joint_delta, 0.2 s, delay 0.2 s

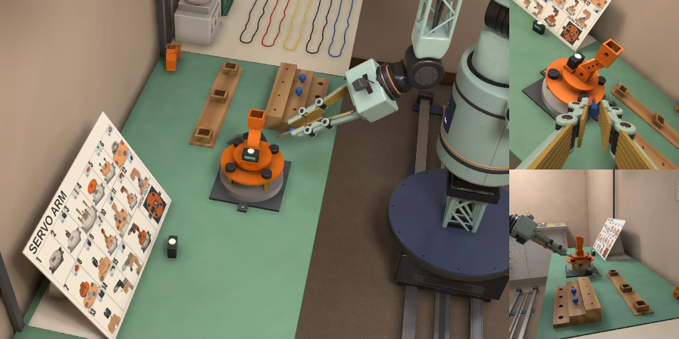R joints -56 33 145 46 -52 -26, 548 421 148, 78 14 -60, 41 -85 34, 19. Torso joints 55. Base. Camera 426 1780 1339, 12 -70 -71, -98 -20 4

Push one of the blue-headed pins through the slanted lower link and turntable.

R422586472606357652494 B500500500
